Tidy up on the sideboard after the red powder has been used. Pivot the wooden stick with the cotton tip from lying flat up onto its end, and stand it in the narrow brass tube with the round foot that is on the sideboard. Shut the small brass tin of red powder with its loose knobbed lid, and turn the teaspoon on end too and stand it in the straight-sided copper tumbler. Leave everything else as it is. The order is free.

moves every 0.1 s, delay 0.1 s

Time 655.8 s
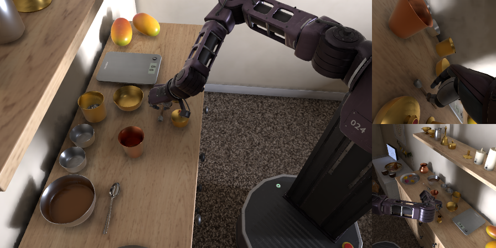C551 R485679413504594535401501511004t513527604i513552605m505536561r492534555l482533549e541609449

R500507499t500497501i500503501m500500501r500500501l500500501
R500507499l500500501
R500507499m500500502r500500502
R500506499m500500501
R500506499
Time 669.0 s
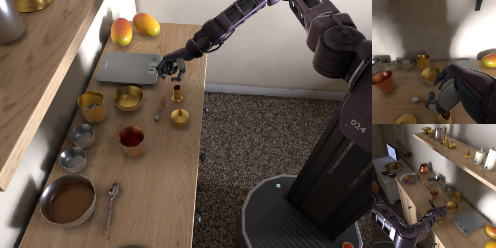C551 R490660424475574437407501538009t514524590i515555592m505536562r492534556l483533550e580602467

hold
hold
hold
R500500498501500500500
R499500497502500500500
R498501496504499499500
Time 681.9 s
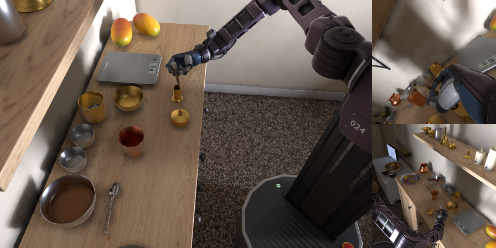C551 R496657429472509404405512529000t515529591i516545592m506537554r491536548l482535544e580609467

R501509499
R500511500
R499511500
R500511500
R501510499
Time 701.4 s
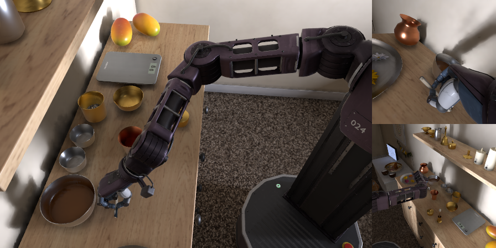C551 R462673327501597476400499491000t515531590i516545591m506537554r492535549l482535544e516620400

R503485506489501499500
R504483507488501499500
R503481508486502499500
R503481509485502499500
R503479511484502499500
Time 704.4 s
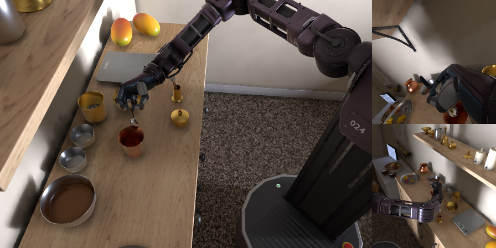C551 R470640377500529404400498499000t515531590i516545592m506537554r492535549l482535544e544603452

hold
R501500500
hold
hold
hold
Rt500504499i501496498
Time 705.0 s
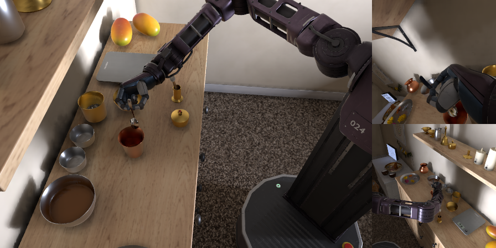C551 R470640377501529404400498498000t515531590i516545592m506537554r492535549l482535544e544603452

hold
R501500498
hold
hold
hold
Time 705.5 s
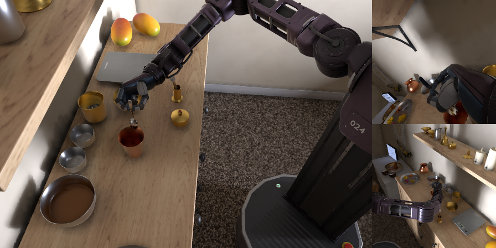C551 R470640376501529404400498498000t515531591i516545592m506537554r492535549l482535544e544603452

R500500499
R500500498
R499500497501500500500
R499501496
R499502495502500500500
R498503494502500501500
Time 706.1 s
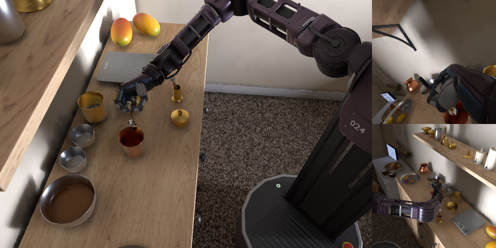C551 R469641375501530405400498498000t515531591i516545592m506537554r492535549l482535544e543604451

R498503494502500501500
R499504493502500500500
R499505493503500500500
R499507493503500500500
R499508494503500500500
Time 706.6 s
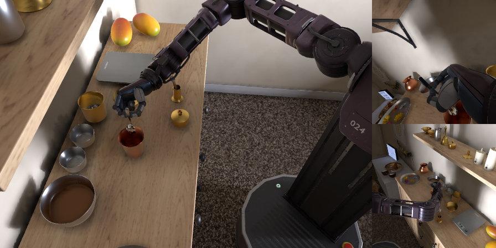C551 R468644372501534406400498498000t515531591i516545592m506537554r492535549l482535544e541606449

R500510494503500500500
R500511493503500500500
R500512493503500500500
R500512494503501500500
R501514495503500500500
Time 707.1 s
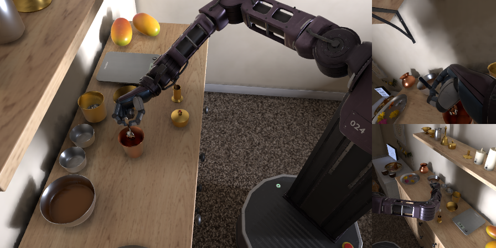C551 R467649370501539408400498498000t515531591i516545592m506537554r492535549l482535544e539609447

R501514495503500500500
R501514496503500500500
R501514496
R501515496502500500500
R501514496503500501500
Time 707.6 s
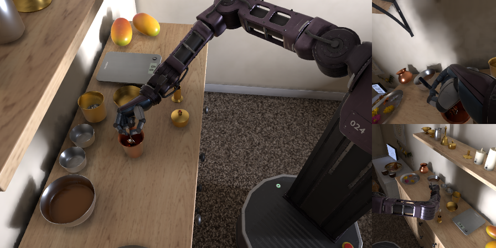C551 R467657368501542409400498498000t515531591i516545592m506537554r492535549l482535544e537612445

R501512496
R501510497502500500500
R501509498
R501506498
R501504498
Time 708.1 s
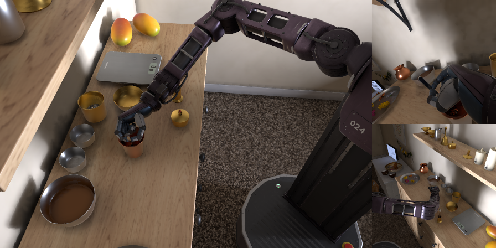C551 R467662367501545411400498498000t515531591i516545592m506537554r492535549l482535544e536614444

R501502499
hold
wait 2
Rt501502499i500498499
Rt501500500i500499500
Rt500498500i500502500
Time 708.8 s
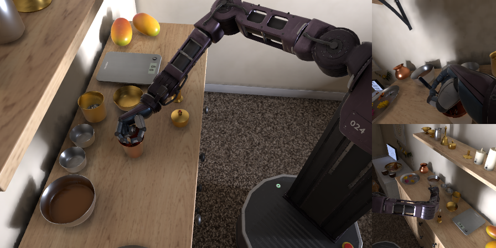C551 R467663367501545411400498498000t515531591i516545592m506537554r492535549l482535544e536614443

Rt500496500i500505500
Rt499489499i499513499m500500502r500500502l500500501
Rt498479500i497522499m500500505r500499504
Rt498479507i497528509m500499506r500500503l500499504
Rt499478513i498530513m500500505r500500503
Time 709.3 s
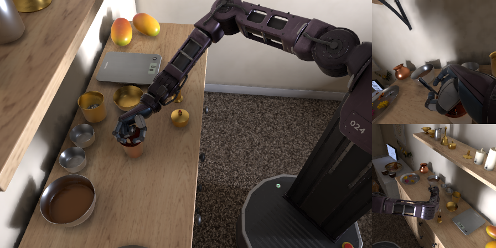C551 R467663367501545411400498498020t514516591i514561592m506537557r492535551l482535545e536614443

Rt498478511i500523510m500500504r500500502
Rt500483506
Rr500500502l500500501
Rt500496499l500500501
Rr500500501l500500501
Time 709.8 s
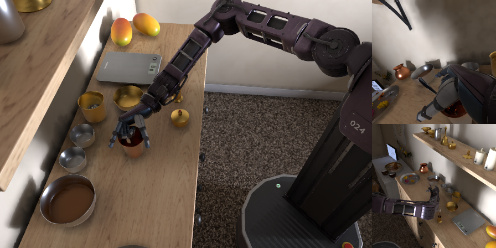C551 R467663367501545411400498498060t513490604i513589604m506537562r492535554l482534548e536614443

Rr500499501l500500501
hold
hold
Rl500499501
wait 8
R501499500
R501498500
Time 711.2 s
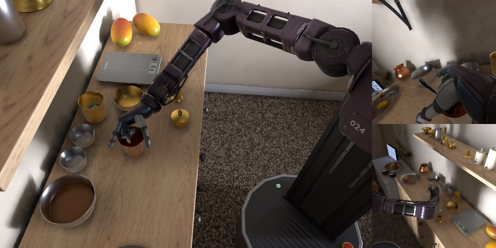C551 R467663367501545411400498498061t512489603i513589604m506537562r492534556l482533550e536614443

R502496501
R502496501
R502496501
R502496501
R502494502
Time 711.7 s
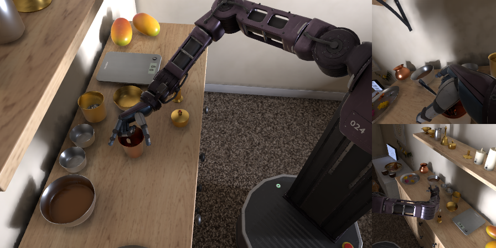C551 R467661368501545411400498498061t512489603i513589604m506537562r492534556l482533550e536613444

R502491504
R502489506
R502487507
R502486508
R503483508
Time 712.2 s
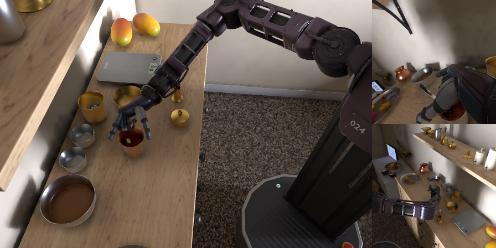C551 R467656371501545411400498498061t512489603i513589604m506537562r492534556l482533550e539610447

R504482509
R504481509
R505480509
R507479508
R508479507
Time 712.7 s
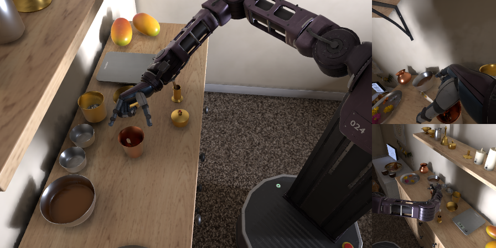C551 R469647376501545411400498498061t512489603i513589604m506537562r492534556l482533550e543603451

R510480507
R511482506e510479505
R512484505
R512485503
R512487502
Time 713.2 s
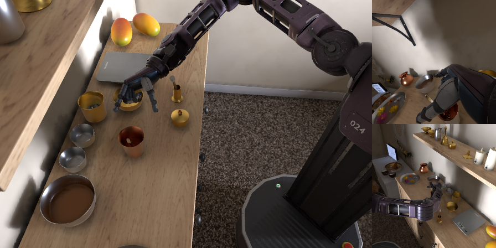C551 R474638379501545411400498498061t512489603i513589604m506537562r492534556l482533550e548594453

R512490501500500500500
R510492500
R507495500
R504497499
hold
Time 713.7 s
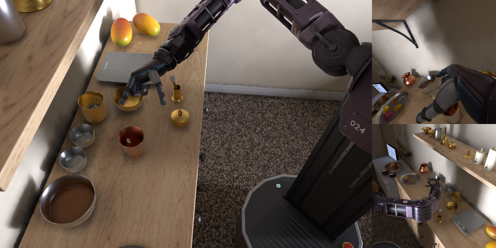C551 R478634380501545411400498498061t512489603i513589604m506537562r492534556l482533550e552591455

hold
hold
hold
hold
hold
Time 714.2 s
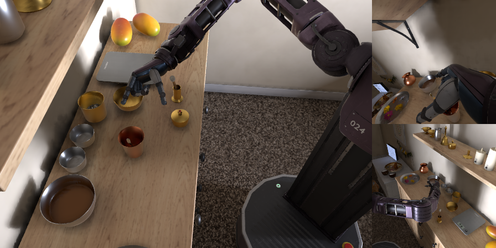C551 R479634380501545411400498498061t512489603i513589604m506537562r492534556l482533550e552591455

hold
hold
hold
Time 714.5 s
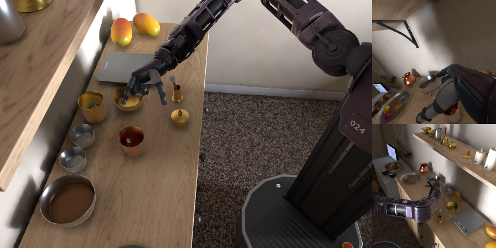C551 R479634380501545411400498498061t512489603i513589604m506537562r492534556l482533550e552591455

hold
hold
hold
hold
hold
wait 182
done
